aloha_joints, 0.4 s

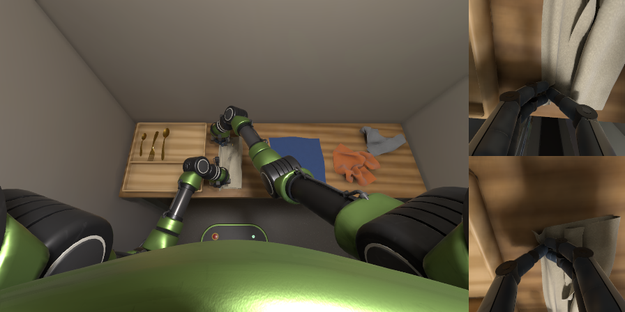R joints -24 28 48 41 -64 99, 567 65 17, 0 0 -100, 1 -100 0, 0, tips 0 -7 146, 12 4 147, -12 4 147. L joints -17 -14 100 39 -75 101, 354 66 18, 1 0 -100, 1 -100 0, 0, tips 0 7 146, 12 -6 147, -12 -4 147. Torso joints 794. Base. Head 0 66. Camera 91 0 916, 41 0 -91, 0 -100 0
[-0.305, -0.250, 1.750, 0.680, -1.305, 1.765, 0.00, 0.000, 0.007, 0.146, 0.012, -0.006, 0.147, -0.012, -0.004, 0.147, -0.417, 0.490, 0.830, 0.713, -1.115, 1.720, 0.00, 0.000, -0.007, 0.146, 0.012, 0.004, 0.147, -0.012, 0.004, 0.147, 0.794, 0.000, 0.000, 0.000, 0.001, 1.150]

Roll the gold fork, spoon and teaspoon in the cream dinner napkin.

[-0.304, -0.250, 1.768, 0.680, -1.332, 1.773, 0.00, 0.000, -0.010, 0.137, 0.012, 0.008, 0.140, -0.012, 0.008, 0.141, -0.419, 0.475, 0.873, 0.703, -1.135, 1.743, 0.00, 0.000, 0.011, 0.137, 0.012, -0.010, 0.140, -0.012, -0.011, 0.140, 0.793, 0.000, 0.000, 0.000, 0.002, 1.149]
